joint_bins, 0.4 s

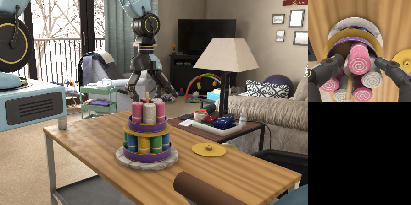R joints -12 27 -19 125 16 31 1, 578 -37 221, 0 -1 -100, 94 -34 0, 57, tips 0 -41 176, 30 125 157, 0 39 178, -30 122 160. Torso joints 554. Camera -226 -736 473, 75 61 -24, 64 -77 1

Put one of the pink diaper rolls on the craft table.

128 129 128 128 128 128 128 83 128 133 128 128 128 128 128 124 128 128 128 128 128
